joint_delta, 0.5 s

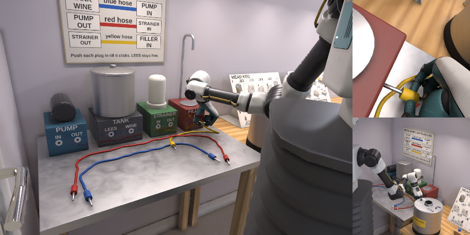R joints 12 26 82 6 -105 130, 385 -480 39, 25 12 -96, -69 -68 -26, 3, tips 18 34 106, 19 59 108, 6 45 63, -10 43 56, -22 42 51. Torso joints 430. Base. Camera 188 446 433, 30 -88 -35, -94 -34 6

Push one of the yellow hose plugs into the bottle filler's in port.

R525501461495515488497t503518489i503481488r500500500l500500500
